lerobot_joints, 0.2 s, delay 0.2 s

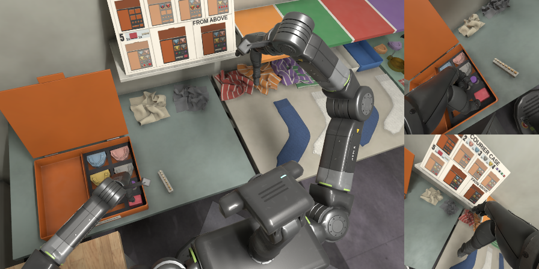R joints 129 30 -68 81 -96 110 -130, 470 -149 1306, 0 0 -100, 100 0 0, 96, tips 15 -12 123, 21 106 124, 4 106 125, -13 107 122, -28 104 102. L joints 108 81 -108 134 71 -63 56, 364 269 903, -20 -12 -97, -98 8 19, 24, tips 15 -20 124, 15 -74 126, 7 -44 74, -10 -40 65, -22 -40 59. Torso joints 250. Base. Camera -23 215 1901, 46 -23 -86, -34 -94 7
{"right_j1.pos": 128.9, "right_j2.pos": 29.9, "right_j3.pos": -67.7, "right_j4.pos": 81.4, "right_j5.pos": -95.7, "right_j6.pos": 110.4, "right_j7.pos": -129.8, "right_grip.pos": 100, "right_thumb_x.pos": 15.0, "right_thumb_y.pos": -12.0, "right_thumb_z.pos": 123.1, "right_index_x.pos": 21.1, "right_index_y.pos": 105.6, "right_index_z.pos": 124.2, "right_middle_x.pos": 4.0, "right_middle_y.pos": 106.2, "right_middle_z.pos": 125.3, "right_ring_x.pos": -12.5, "right_ring_y.pos": 106.7, "right_ring_z.pos": 121.6, "right_little_x.pos": -28.1, "right_little_y.pos": 104.4, "right_little_z.pos": 102.2, "left_j1.pos": 107.6, "left_j2.pos": 80.9, "left_j3.pos": -107.9, "left_j4.pos": 134.1, "left_j5.pos": 71.2, "left_j6.pos": -63.1, "left_j7.pos": 56.1, "left_grip.pos": 25, "left_thumb_x.pos": 15.4, "left_thumb_y.pos": -19.6, "left_thumb_z.pos": 124.3, "left_index_x.pos": 15.0, "left_index_y.pos": -74.0, "left_index_z.pos": 125.7, "left_middle_x.pos": 6.6, "left_middle_y.pos": -43.8, "left_middle_z.pos": 73.5, "left_ring_x.pos": -9.6, "left_ring_y.pos": -39.9, "left_ring_z.pos": 65.2, "left_little_x.pos": -21.6, "left_little_y.pos": -39.9, "left_little_z.pos": 58.8, "t1.pos": 250.5, "forward.pos": 0.0, "left.pos": 0.0, "turn_left.pos": 0.0}

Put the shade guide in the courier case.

{"right_j1.pos": 129.0, "right_j2.pos": 29.9, "right_j3.pos": -67.7, "right_j4.pos": 81.3, "right_j5.pos": -95.6, "right_j6.pos": 110.5, "right_j7.pos": -129.9, "right_grip.pos": 100, "right_thumb_x.pos": 14.9, "right_thumb_y.pos": -11.9, "right_thumb_z.pos": 123.1, "right_index_x.pos": 21.1, "right_index_y.pos": 105.6, "right_index_z.pos": 124.3, "right_middle_x.pos": 3.9, "right_middle_y.pos": 106.2, "right_middle_z.pos": 125.3, "right_ring_x.pos": -12.6, "right_ring_y.pos": 106.7, "right_ring_z.pos": 121.6, "right_little_x.pos": -28.2, "right_little_y.pos": 104.3, "right_little_z.pos": 102.2, "left_j1.pos": 109.8, "left_j2.pos": 76.8, "left_j3.pos": -110.1, "left_j4.pos": 131.1, "left_j5.pos": 78.6, "left_j6.pos": -56.7, "left_j7.pos": 39.7, "left_grip.pos": 26, "left_thumb_x.pos": 15.3, "left_thumb_y.pos": -19.9, "left_thumb_z.pos": 124.3, "left_index_x.pos": 14.9, "left_index_y.pos": -73.8, "left_index_z.pos": 125.7, "left_middle_x.pos": 6.6, "left_middle_y.pos": -44.0, "left_middle_z.pos": 72.9, "left_ring_x.pos": -9.6, "left_ring_y.pos": -39.9, "left_ring_z.pos": 65.4, "left_little_x.pos": -21.3, "left_little_y.pos": -39.7, "left_little_z.pos": 59.3, "t1.pos": 249.8, "forward.pos": -0.1, "left.pos": 0.2, "turn_left.pos": 0.0}
